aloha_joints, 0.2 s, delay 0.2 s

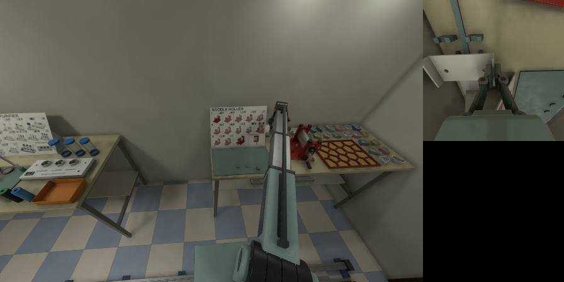R joints 24 90 210 210 0 -90 -114, 855 -358 67, 0 0 -100, -100 0 0, 3. Torso joints 605. Base. Camera 37 165 791, 72 -5 -69, -6 -100 0
[0.419, 1.579, 0.210, 0.210, 0.004, -1.577, -1.994, 0.03, 0.605, 0.000, 0.000, 0.000]

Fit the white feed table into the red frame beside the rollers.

[0.426, 1.596, 0.207, 0.207, 0.004, -1.593, -1.993, 0.00, 0.605, 0.000, 0.000, 0.000]
